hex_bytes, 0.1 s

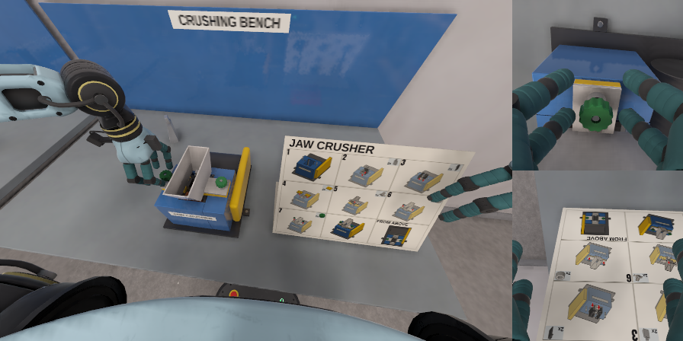R 387 270 124, 0 100 0, -100 0 9, 112, tips 19 -66 131, 19 66 131, -19 66 131, -19 -66 131. L -253 355 263, 0 100 0, 5 0 100, 36, tips 19 27 131, 19 -26 131, -19 -27 131, -19 26 131. Camera 541, 0 79 61, 100 0 0

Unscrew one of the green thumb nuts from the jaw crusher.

8008008008008008000008008008008008008008008008008008008007FF8218027F58069CBA62800800800800800800800800800800800800
